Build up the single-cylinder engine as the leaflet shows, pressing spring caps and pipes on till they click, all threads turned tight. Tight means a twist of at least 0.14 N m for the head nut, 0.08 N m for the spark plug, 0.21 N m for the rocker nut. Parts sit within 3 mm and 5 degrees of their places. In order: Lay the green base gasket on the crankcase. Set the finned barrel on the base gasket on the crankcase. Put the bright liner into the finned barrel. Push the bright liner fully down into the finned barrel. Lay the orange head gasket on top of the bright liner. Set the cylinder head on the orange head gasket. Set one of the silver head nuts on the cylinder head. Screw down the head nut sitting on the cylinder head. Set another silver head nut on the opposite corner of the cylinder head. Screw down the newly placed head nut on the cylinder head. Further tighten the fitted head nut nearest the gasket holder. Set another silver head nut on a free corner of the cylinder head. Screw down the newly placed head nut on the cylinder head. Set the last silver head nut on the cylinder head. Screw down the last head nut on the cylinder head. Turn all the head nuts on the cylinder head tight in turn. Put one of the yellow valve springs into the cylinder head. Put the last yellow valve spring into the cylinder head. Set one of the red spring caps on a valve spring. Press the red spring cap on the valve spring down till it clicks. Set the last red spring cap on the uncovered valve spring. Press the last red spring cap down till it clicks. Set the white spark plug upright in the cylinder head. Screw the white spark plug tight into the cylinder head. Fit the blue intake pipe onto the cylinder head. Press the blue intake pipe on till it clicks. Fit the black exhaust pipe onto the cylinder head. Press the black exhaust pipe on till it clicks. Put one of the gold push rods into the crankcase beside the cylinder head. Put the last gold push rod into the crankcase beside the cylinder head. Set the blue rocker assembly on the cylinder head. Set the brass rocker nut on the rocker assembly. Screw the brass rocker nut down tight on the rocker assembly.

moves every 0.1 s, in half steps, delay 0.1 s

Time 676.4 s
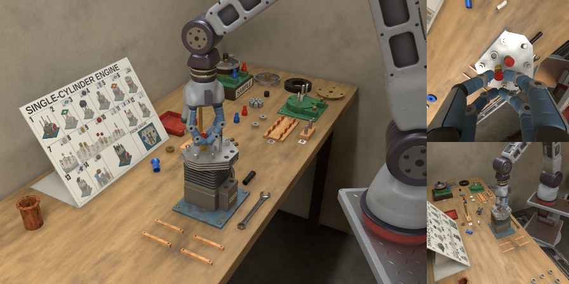C531 R497637480501600498597500526013t519487647i518517647m482507646r482494646e572523455

R496508499515502503500
R497510498512500504500
R500512500
R500512500
R500514500
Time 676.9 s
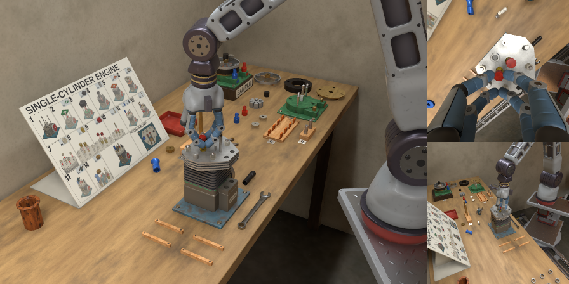C531 R496639480499600505597500525013t519487647i518516647m482507646r482494646e571523454

R500510500
Rt500504498
Ri500493498m500495498r500505498
Ri500494498m500496498
Rt500503499
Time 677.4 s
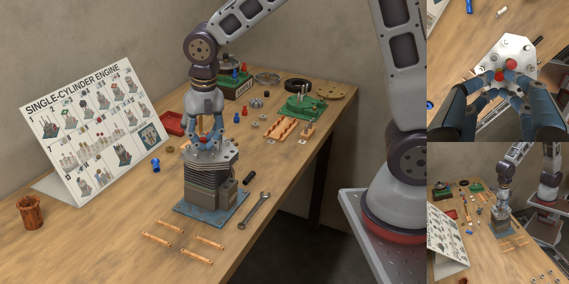C531 R496641480499600505597500525013t519488646i518517647m482507646r482494646e571523454

hold
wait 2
Rt500502499i500497499m500498499r500502499
Rt500500499i500499500m500499500r500501500
Rt500499500i500501500m500501500r500499500
Rt500499500r500499500
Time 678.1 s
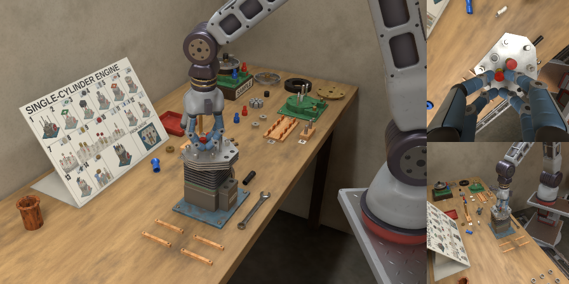C531 R496641480499600505597500525015t519487646i518518647m482508647r482493647e571523454

Rt500499501i500501500m500501500r500499500
Rt500498500i500501500m500502500r500498500
Rt500495500i500505500m500505500r500495500
Rt500492500i500508500m500512500r500488500
Rt500493500m500512500r500487500
Ri500503499
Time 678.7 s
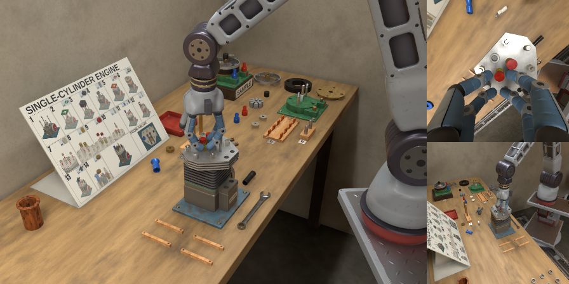C531 R496641480499600505597500525030t519479647i518525647m482517646r482484646e571523454

Rm500505500
Ri500498500
Ri500498500
Ri500497500
R501492498
R504478498
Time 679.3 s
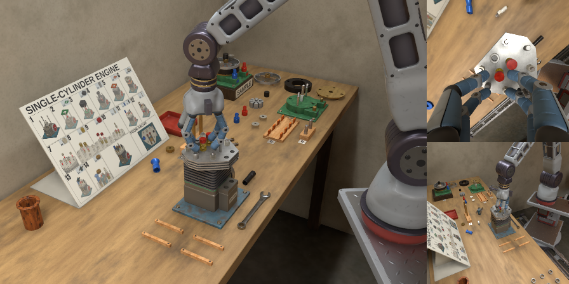C531 R496640480499600505597500525029t519478647i518523647m482522646r482478647e571523454

R504474498
hold
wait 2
Rt500503500i500497500m500497500r500503500
Rt500505500i500495500m500495500r500505500
hold
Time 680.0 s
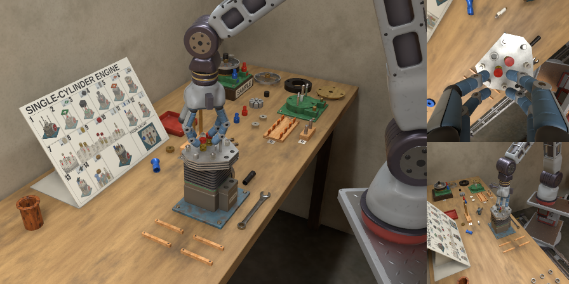C531 R497637479499600505597500525022t519481647i518520647m482519647r482481647e573522454

Rt500505500i500495500m500495500r500505500
Rt500505500i500495500m500495500r500505500
Rt500505500i500495500m500495500r500505500
Rt500505500i500495500m500495500r500505500
Rt500505500i500495500m500495500r500505500
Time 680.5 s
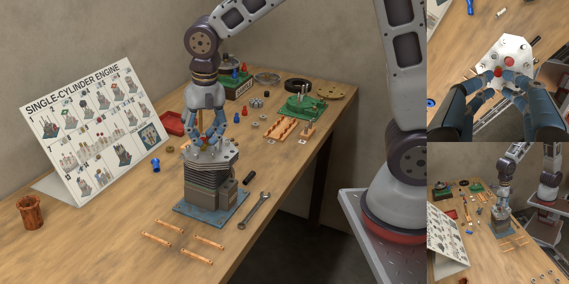C531 R497637479499600505597500525008t519489647i518513647m482512647r482488647e573522454

Rt500505500i500495500m500495500r500505500
Rt500505500i500495500m500495500r500505500
Rt500505500i500495500m500495500r500505500
Ri500495500m500495500r500505500
Rt500502499i500496498m500496498r500504498
Rt500507497i500490496m500490496r500510496
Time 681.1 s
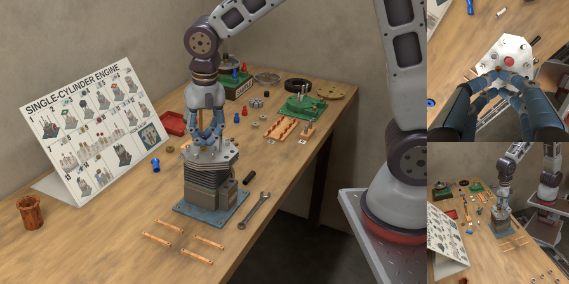C531 R497637479499600505597500525000t519495647i518507647m482506647r482494647e573522454

Rt500505498i500493497m500493497r500507497
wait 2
R500506500
R502514501
R502520501t500504498i500494497m500494497r500506497
R502524501501500498500t500506497i500491496m500491496r500509496
R502530501t500510495i500486494m500485493r500515493
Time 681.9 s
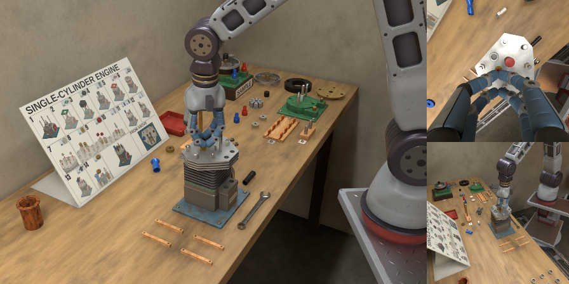C531 R497638479498600506597500525000t518495646i518508646m482506647r482494647e573522454

R502534501t500512495i500482492m500482491r500518491
R503534502
R503534502
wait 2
R504522501
R504512501
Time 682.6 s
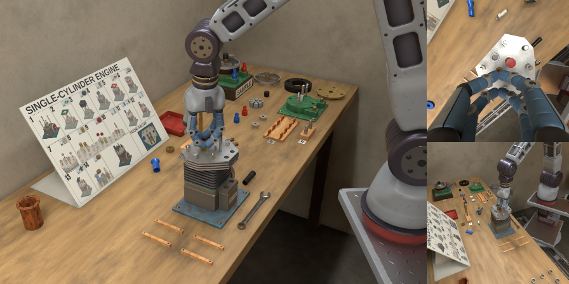C531 R496638479498600507597500525000t518496646i518507645m482505646r482495646e573522453

R504500501
R504492501
R502492501
hold
hold
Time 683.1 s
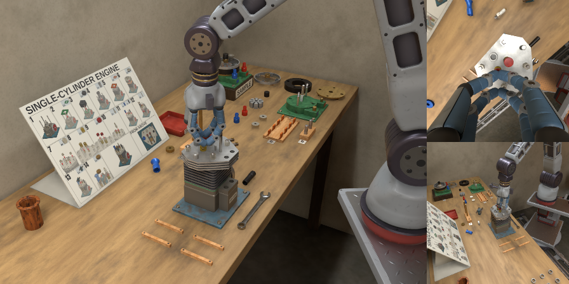C531 R497637480499600506597499525000t518496646i518507646m482505646r482495646e573522454

hold
R500480500t500509495i500485493m500486493r500514493
R501464503498502499500t500500498i500495497m500496497r500504497
R498466520491512499500t500489500i500507500m500508500r500491500
R491486545482524497500t500486500i500512500m500513500r500486500
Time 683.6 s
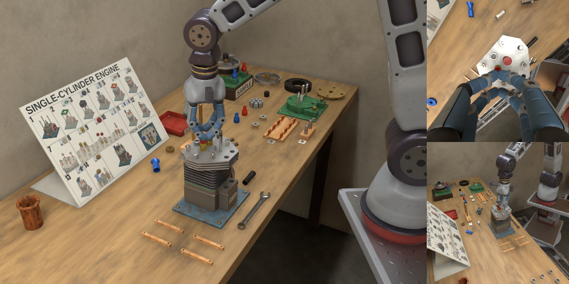C531 R497631482500600502598500520002t518490646i518508645m482508646r482492646e575522454

R486506580471542497500i500512501
R483524610458558498500
R482538628452566503500r500498500
R482544628450566509500i500501500m500501500
R484558618456562514500
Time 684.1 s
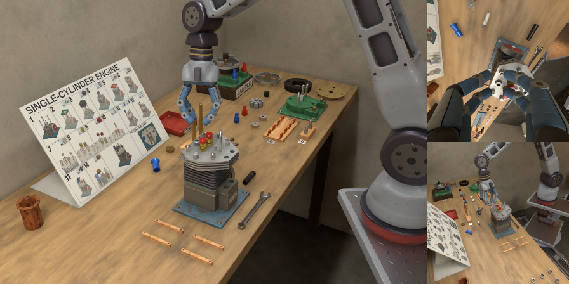C531 R492639510489593465594499467021t518481646i518518646m482518646r482482646e563532477

R487576607461558517500
R490596585471548517500
R493614566478536514500
R494622540488522511500
R497620525494514505500
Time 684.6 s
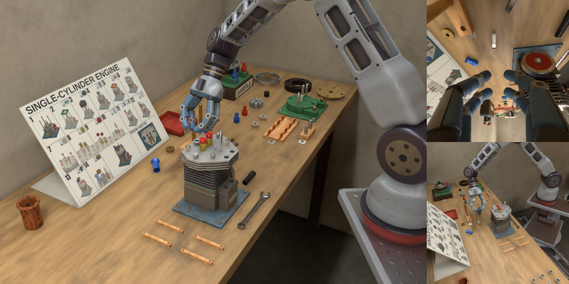C531 R489666528464581454578499438021t518481646i518518646m482518646r482482646e557549502

R499596509
R501566503499502502500
R501532498
hold
hold
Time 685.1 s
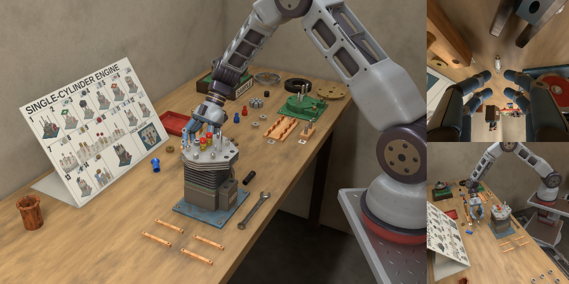C531 R489678528463580454577499436021t518481646i518518646m482518646r482482646e553558508

R500500500
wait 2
R498518499
R497536501501500498500
R499546502
R500538500
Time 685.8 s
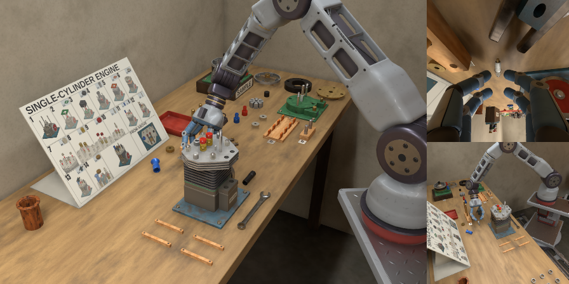C531 R489683528463581454577499437021t518481646i518518646m482518646r482482646e551561510

R500524500
hold
hold
Rt500502500i500498500m500497500r500503500
Rt500504500i500496500m500495500r500505500
hold
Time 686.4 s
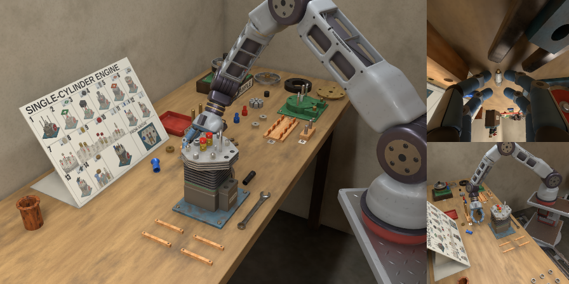C531 R489686528463581454577499437020t518483646i518518646m482517646r482484646e551563510

Rt500504500m500495500r500505500
Rt500504500m500495500r500505500
Ri500496500m500495500r500505500
Rt500504500m500495500r500505500
Rt500504500m500495500r500505500
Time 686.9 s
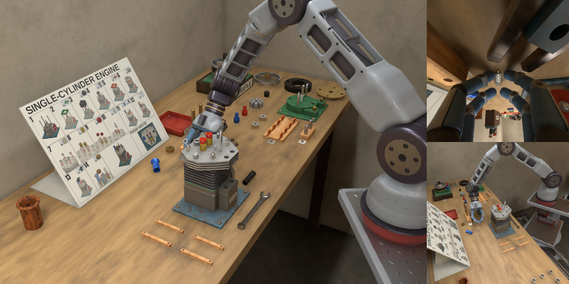C531 R489686528464581454577499436013t518488646i518518646m482510647r482491647e551563510

Rt500504500i500495500m500495500r500505500
Rt500504500m500496500
Rt500504501
Rt500499500i500495500
Rt500502499i500494498m500493497r500506497
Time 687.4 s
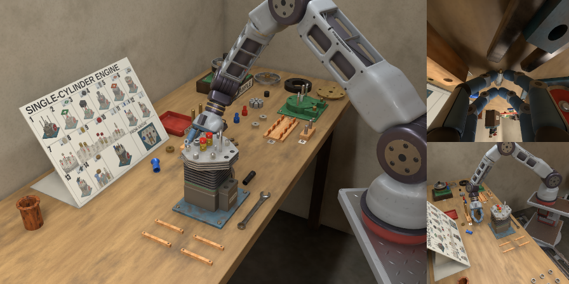C531 R489686528464581454577499436009t518492647i518517647m482507647r482493647e551563510

Rt500507496i500486495m500486493r500514493
R498506499t500514493i500479491m500478488r500522488
Ri500479491m500478488r500523488
Rm500478488r500522488
hold
